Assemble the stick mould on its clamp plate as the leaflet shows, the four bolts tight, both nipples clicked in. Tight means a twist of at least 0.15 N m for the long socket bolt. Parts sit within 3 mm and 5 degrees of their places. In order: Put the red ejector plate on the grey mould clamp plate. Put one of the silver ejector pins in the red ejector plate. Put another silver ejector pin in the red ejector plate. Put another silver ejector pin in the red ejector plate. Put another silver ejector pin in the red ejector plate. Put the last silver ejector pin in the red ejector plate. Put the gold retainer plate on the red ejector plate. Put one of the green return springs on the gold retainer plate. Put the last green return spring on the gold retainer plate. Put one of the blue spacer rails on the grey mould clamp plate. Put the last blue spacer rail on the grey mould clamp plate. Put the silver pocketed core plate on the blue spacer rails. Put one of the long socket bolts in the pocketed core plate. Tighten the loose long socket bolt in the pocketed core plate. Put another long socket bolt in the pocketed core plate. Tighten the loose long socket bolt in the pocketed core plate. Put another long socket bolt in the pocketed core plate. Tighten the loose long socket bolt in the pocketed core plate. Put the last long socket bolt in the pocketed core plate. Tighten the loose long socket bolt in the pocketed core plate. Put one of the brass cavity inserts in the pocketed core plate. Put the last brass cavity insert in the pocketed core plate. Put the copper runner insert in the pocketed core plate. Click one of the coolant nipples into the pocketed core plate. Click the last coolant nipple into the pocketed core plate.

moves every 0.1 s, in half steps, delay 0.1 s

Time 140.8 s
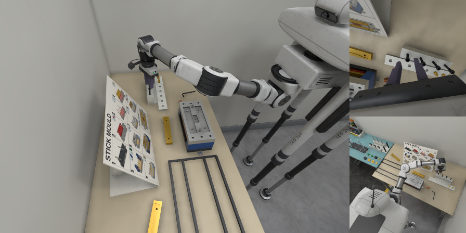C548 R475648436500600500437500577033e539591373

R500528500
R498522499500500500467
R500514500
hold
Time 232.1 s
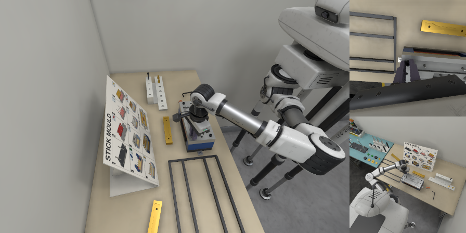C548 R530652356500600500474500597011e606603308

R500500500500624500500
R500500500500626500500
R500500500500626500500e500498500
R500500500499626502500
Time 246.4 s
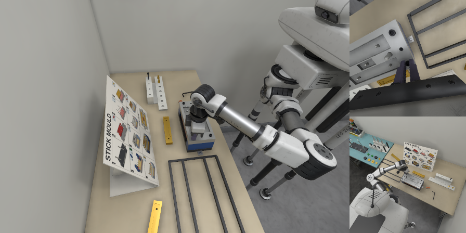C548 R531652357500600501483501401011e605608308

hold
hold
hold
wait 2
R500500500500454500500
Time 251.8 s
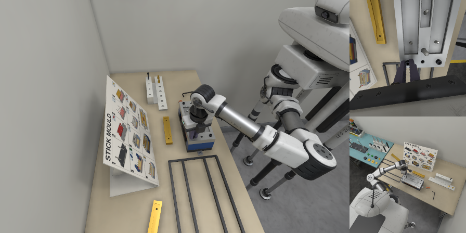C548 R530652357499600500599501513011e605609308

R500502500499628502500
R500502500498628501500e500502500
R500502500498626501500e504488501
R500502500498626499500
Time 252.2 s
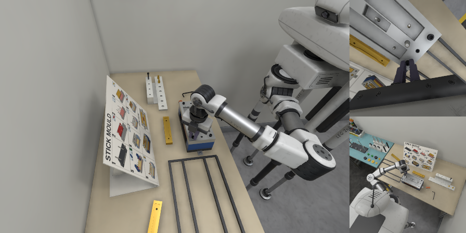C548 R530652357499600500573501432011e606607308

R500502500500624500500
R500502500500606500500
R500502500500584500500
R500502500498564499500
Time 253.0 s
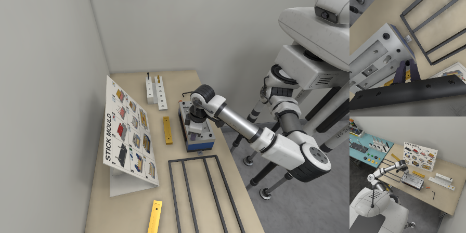C548 R531652357500600501474501403016e604612308

hold
hold
hold
hold
R500488500
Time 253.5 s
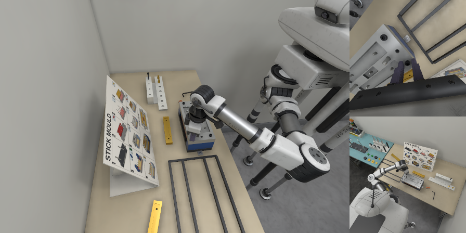C548 R530653357500600501472501404021e604612308

R498476506500494500500
R488466528500478500500e483442510
R475468555500462500512e459424520
R457474582500448500500e429426533
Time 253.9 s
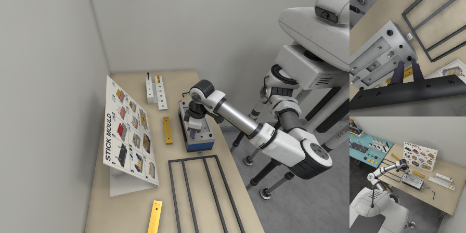C548 R528647362500600501485501401021e601603310

R446482602500438500500e406448541
R440488608500434500500
R443490611500434500500
R444490609502432501500
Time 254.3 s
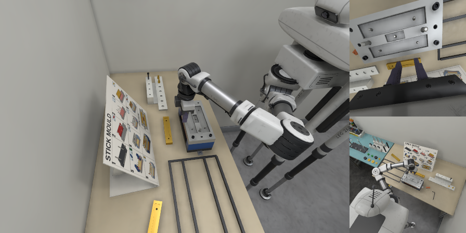C548 R517644383500600500528500404033e581593319

R444490609501432502500
R442492609501432502500
R442494609500434500500e412486580
R442494609500432500500e411506584
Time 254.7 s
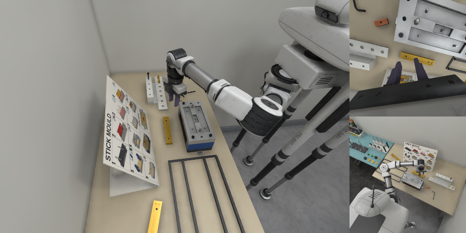C548 R505642405499600500568501427033e563587334

R442496611500432500500
R444496609501432502500
R444494609501434502500
R444496609501434502500
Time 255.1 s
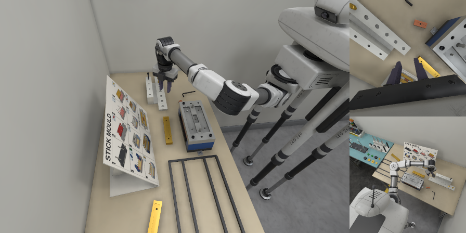C548 R494641427499600500594501466033e548587354

R442496609500434500500
R442494609500432500500
R440494608501432502500
R439496606501432502500
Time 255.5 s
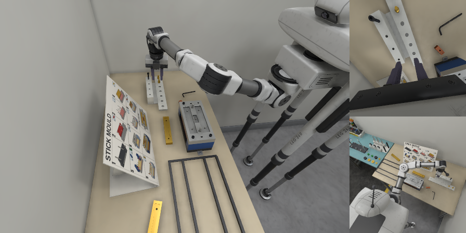C548 R482640448500600500599500511033e539587378

R437502603499434502500
R441506598499438502500
R450512588499446502500
R465524561501458502500
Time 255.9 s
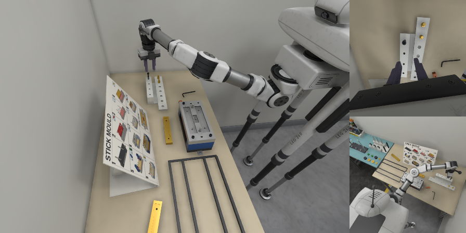C548 R471641468500600499586500552033e536592405

R480536538501472502500
R488536515499484502500
R496526507
R498514499
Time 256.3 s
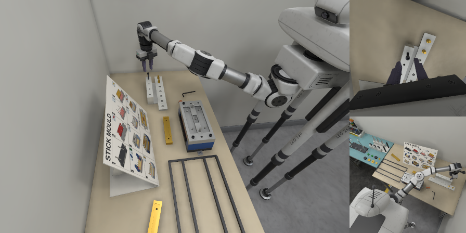C548 R469647473499600499578501563033e536596412

R501508498
hold
hold
hold
R499510502
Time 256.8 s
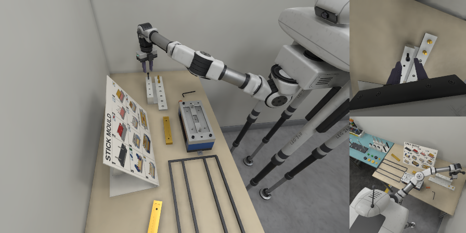C548 R469648473499600499578501563033e535596412

R497522503501500498500
R497526503
R497522503501500498467
R499514502
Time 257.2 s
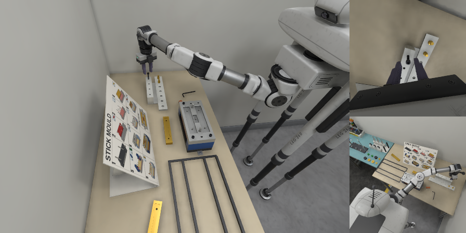C548 R468652474500600500578500563033e535599413

hold
hold
hold
hold
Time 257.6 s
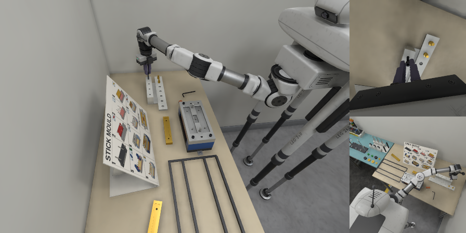C548 R468653474500600500578500563011e535599413

hold
hold
R501488498
R501474498
R500452500
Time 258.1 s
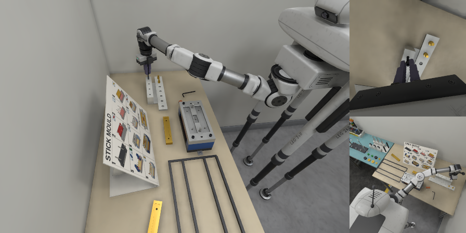C548 R468652474500600500578500563011e535598413

R499440502
R501434502
R502442501
R502464501
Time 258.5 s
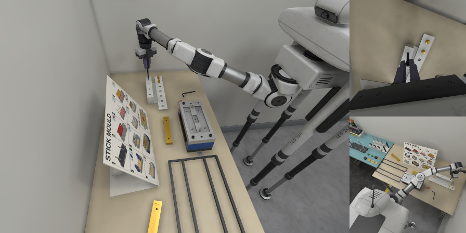C548 R468640474500600500578500563011e537594416

hold
hold
hold
hold
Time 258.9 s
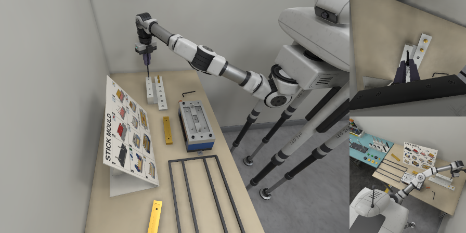C548 R468637474500600500578500563011e537593417

R511498490500492500500
R524494480500480500500
R546488460500462500500
R564484445502446501500
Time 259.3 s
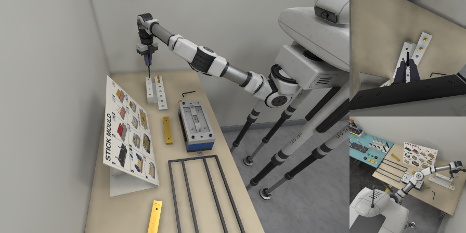C548 R473636470500600500569500573011e537590407

R579482430500434500500e511460366
R587480424501428498500e514480369
R591478423501426498500e518496377
R591478423501426498500e527496383
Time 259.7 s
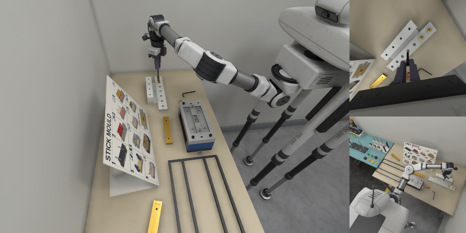C548 R489633456499600500528500596011e540584380

R591476423501426498500e533496393
R589476422501424498500e539494399
R589478422501424498500e542500404
R588476424499424498500e545500410
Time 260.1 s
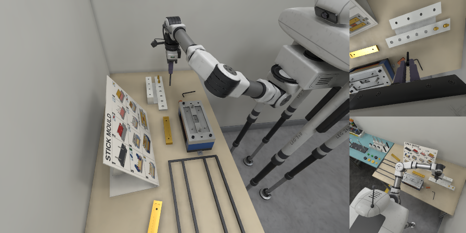C548 R507628440499600501477499597011e547583359

R588476424499426498500
R591476423501426498500e563490418
R591478421501426498500e568498417
R591480423501428498500e575496421
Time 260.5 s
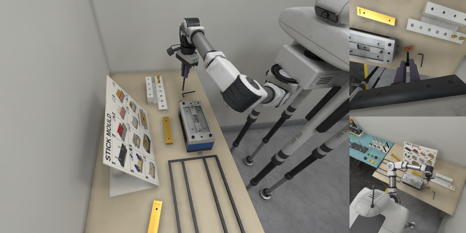C548 R526624425499600500432499573011e559582342

R583488431501434496500
R571498442501444498500
R548514461499458498500
R527528478499472498500
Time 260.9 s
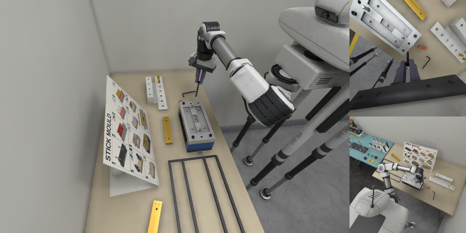C548 R540624413499600500409499542011e574579330

R512528493501486498500
R505520497
R500512500
hold
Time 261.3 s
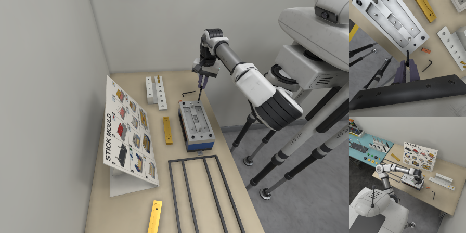C548 R541628412500600500407500536011e576580329

hold
R500500500
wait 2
R500508500
R502518499499498498500
R501524498
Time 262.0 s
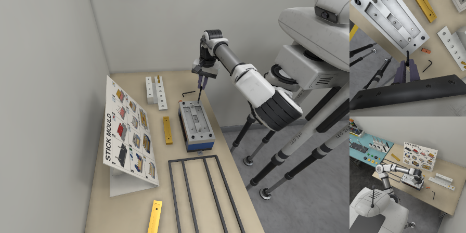C548 R541630412500600500407500536011e575580329

R500522500
R500514500
hold
hold
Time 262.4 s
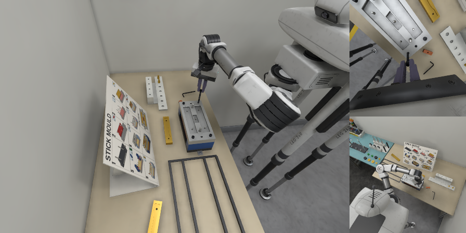C548 R542633412501600500406501535011e575581328

hold
R499510502e495510497
R499526502
R500552500
R500570500
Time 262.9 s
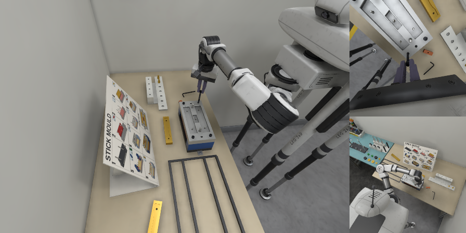C548 R541637412501600500406501535011e574583328

R502572501
R502560501
R500540500
R500524500499508502500
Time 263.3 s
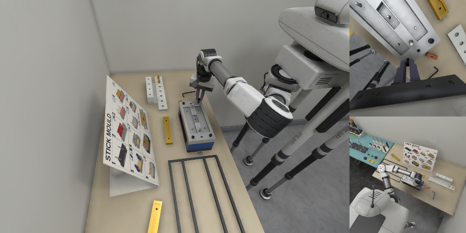C548 R542650412501600500406501535011e572587327

R498512501500548500500e487532494
R498506501500594500500
R498506501500622500500
R496506501500628500500
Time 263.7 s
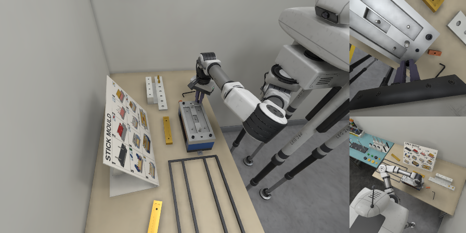C548 R541651412501600499428501570011e569594327

R496508501500628500500
R496508501500628500500e482554499
R496508501500628500500e484552500
R496506501500628500500e485550500
